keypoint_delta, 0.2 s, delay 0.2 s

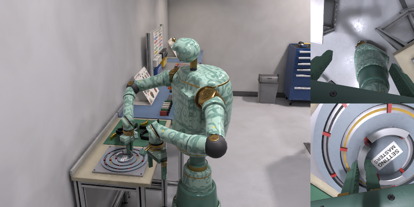R -184 906 1586, 0 100 0, -67 0 -74, 13. L -14 781 1178, 0 100 0, -52 0 86, 110. Base. Camera 1804, -1 35 94, 100 3 0

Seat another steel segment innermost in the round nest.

R499502501494501490511501508 L500500500
